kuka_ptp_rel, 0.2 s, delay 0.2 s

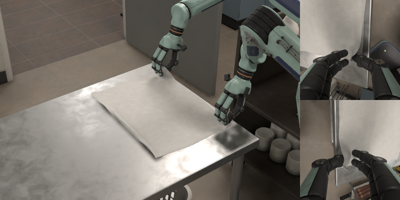R joints 29 53 11 69 -21 51 -79, 749 -413 30, 27 28 -92, 65 65 39, 9, tips 0 -17 176, 15 15 177, -15 15 177. L joints -29 63 25 108 129 -76 -8, 453 -98 33, 27 27 -92, -65 -65 -39, 9, tips 0 17 176, 15 -15 177, -15 -15 177. Torso joints 585. Camera 483 1478 1191, 14 -81 -57, -99 -17 0

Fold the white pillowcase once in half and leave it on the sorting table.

R: PTP_REL {A1 -0.41, A2 0.06, A3 -0.10, A4 -0.36, A5 -0.10, A6 0.32, A7 0.23}
R: GRIP(48.8)
R: SET_thumb({thumb_x 0.0, thumb_y -8.1, thumb_z 0.0})
R: SET_index({index_x 0.0, index_y 4.9, index_z -0.3})
R: SET_middle({middle_x 0.0, middle_y 5.3, middle_z -0.5})
L: PTP_REL {A1 0.30, A2 -0.39, A3 0.03, A4 0.21, A5 0.01, A6 0.01, A7 -0.28}
L: GRIP(47.8)
L: SET_thumb({thumb_x 0.0, thumb_y 6.5, thumb_z -0.5})
L: SET_index({index_x 0.0, index_y -4.6, index_z -1.5})
L: SET_middle({middle_x 0.0, middle_y -4.3, middle_z -1.3})
